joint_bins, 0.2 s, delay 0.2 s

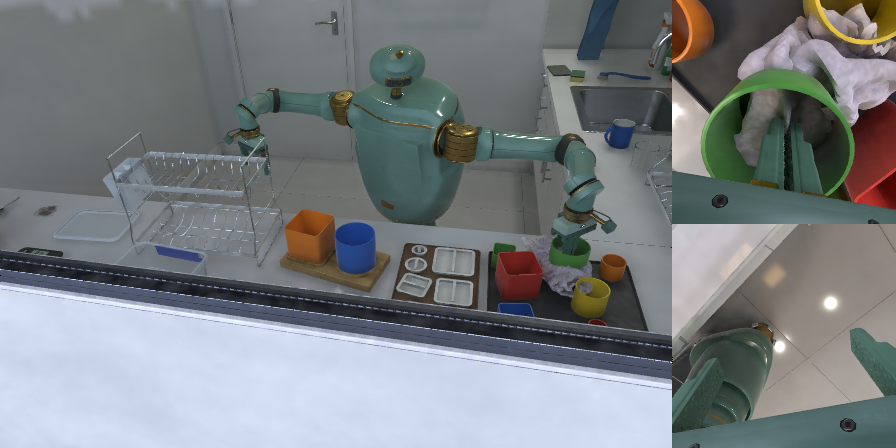R joints 88 78 -62 118 142 -132 88, 419 -386 131, 0 0 -100, 0 -100 0, 110. L joints 108 131 -87 108 130 -122 89, 161 638 90, 0 0 -100, 94 -34 0, 3. Torso joints 247. Base. Camera 1330 998 994, -55 -60 -57, -70 71 -7

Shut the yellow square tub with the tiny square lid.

128 128 128 128 128 128 128 255 126 129 130 129 130 128 129 5 128 128 128 128
